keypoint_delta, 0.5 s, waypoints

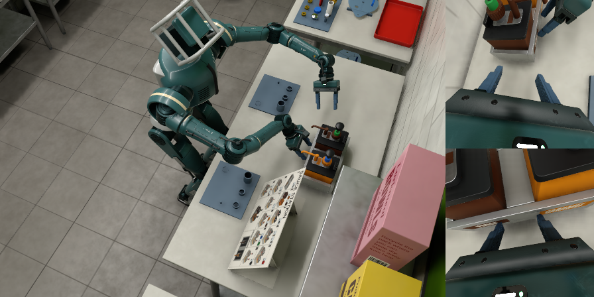R 355 1636 961, 58 77 -25, -40 1 -92, 70. L 455 1547 1143, 7 72 -69, -83 43 36, 70. Base. Camera 1679, -1 86 51, 100 2 0

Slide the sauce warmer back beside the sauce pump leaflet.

R518501486505494497505493497 L503503499498499501499500500 B500500500
